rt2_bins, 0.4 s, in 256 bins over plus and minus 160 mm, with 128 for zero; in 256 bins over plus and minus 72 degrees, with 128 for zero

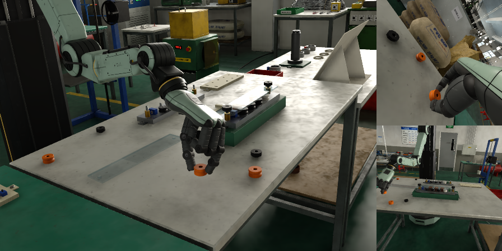R 792 -82 50, 12 -32 -94, 98 16 7, 13, tips 19 33 149, 21 76 150, 8 54 76, -14 52 67. Base. Camera 1269 -639 435, -63 69 -37, 76 65 -6

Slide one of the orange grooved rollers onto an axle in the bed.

0 126 130 133 128 128 128 255 128 128 128 128 128 128 128 128 128 128 128 128 128 128 128
